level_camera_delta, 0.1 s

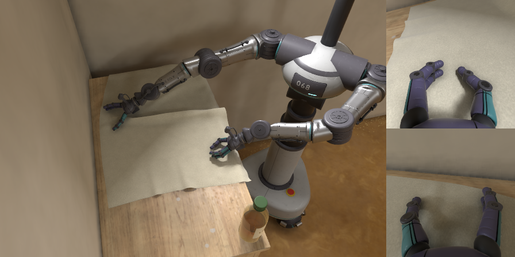R -289 899 761, -84 40 -35, -41 -7 91, 83, tips 0 -49 95, 8 49 97, -8 49 97. L 70 899 620, -86 50 -12, -2 21 98, 20, tips 0 16 96, 8 -15 97, -8 -15 97. Camera 1790, 0 78 62, 100 0 0

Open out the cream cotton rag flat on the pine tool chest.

R497501506500501500500t500501501i500500500m500501500 L498500505500501500503t500504500i500500500m500499500
